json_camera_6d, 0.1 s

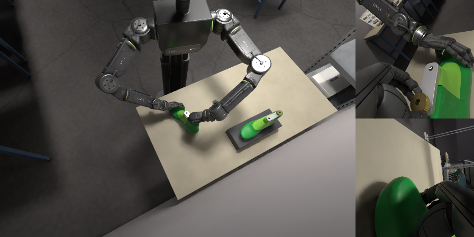R -3 -44 1167, 42 64 64, 71 -67 21, 81, tips 11 -12 102, 16 90 104, 3 88 105, -11 84 102, -23 82 89. L 99 8 1008, -3 36 93, 99 12 -2, 21, tips 11 -23 104, 20 -58 105, 5 -57 105, -8 -35 47, -18 -35 43. Base. Camera 1099, 3 -37 -93
{"right": {"position": [-0.003, -0.044, 1.167], "rotation": [-0.566, -0.368, 0.738, 0.711, -0.671, 0.211], "gripper": 0.081, "thumb": [0.011, -0.012, 0.102], "index": [0.016, 0.090, 0.104], "middle": [0.003, 0.088, 0.105], "ring": [-0.011, 0.084, 0.102], "little": [-0.023, 0.082, 0.089]}, "left": {"position": [0.099, 0.008, 1.008], "rotation": [0.117, -0.926, 0.360, 0.993, 0.119, -0.017], "gripper": 0.021, "thumb": [0.011, -0.023, 0.104], "index": [0.020, -0.058, 0.105], "middle": [0.005, -0.057, 0.105], "ring": [-0.008, -0.035, 0.047], "little": [-0.018, -0.035, 0.043]}, "base": [0.000, 0.000, 0.000]}

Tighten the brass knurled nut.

{"right": {"position": [-0.003, -0.042, 1.169], "rotation": [-0.564, -0.370, 0.738, 0.714, -0.668, 0.210], "gripper": 0.073, "thumb": [0.014, -0.001, 0.106], "index": [0.017, 0.083, 0.106], "middle": [0.003, 0.086, 0.105], "ring": [-0.010, 0.082, 0.102], "little": [-0.023, 0.082, 0.089]}, "left": {"position": [0.099, 0.008, 1.009], "rotation": [0.118, -0.926, 0.360, 0.993, 0.118, -0.020], "gripper": 0.007, "thumb": [0.014, -0.041, 0.099], "index": [0.019, -0.048, 0.103], "middle": [0.005, -0.049, 0.103], "ring": [-0.008, -0.036, 0.047], "little": [-0.018, -0.035, 0.042]}, "base": [0.000, 0.000, 0.000]}
